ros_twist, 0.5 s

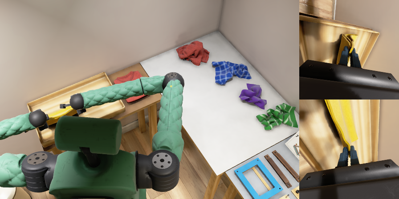R 619 244 104, 46 25 -85, 75 40 52, 8. L 518 435 105, 46 25 -85, 75 40 52, 8. Base. Camera -407 -234 1620, 57 3 -82, 1 -100 -4

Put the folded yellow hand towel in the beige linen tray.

right_twist: {linear: {x: -0.032, y: -0.017, z: -0.043}, angular: {x: -0.02, y: 0.05, z: 0.00}}
right_gripper: {position: 0.008}
left_twist: {linear: {x: -0.032, y: -0.017, z: -0.040}, angular: {x: -0.03, y: 0.06, z: -0.01}}
left_gripper: {position: 0.007}
cmd_vel: {linear: {x: 0.000, y: 0.000}, angular: {z: 0.000}}
